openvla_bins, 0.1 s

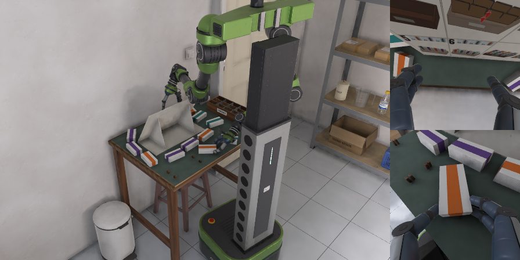R 124 111 2249, -70 59 40, 0 -55 83, 49, tips 0 -33 145, 12 34 146, -12 34 146. L -155 -168 2409, 0 81 59, -75 39 -54, 120, tips 0 69 145, 12 -68 147, -12 -68 147. Base. Camera 2168, 0 -83 -55

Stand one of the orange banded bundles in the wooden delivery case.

128 120 125 125 131 130 68 128 128 128 128 127 127 128 126 127 128 128 128 128 128 128 242 128 128 128 128 128 128 128 128 128 128 128 128
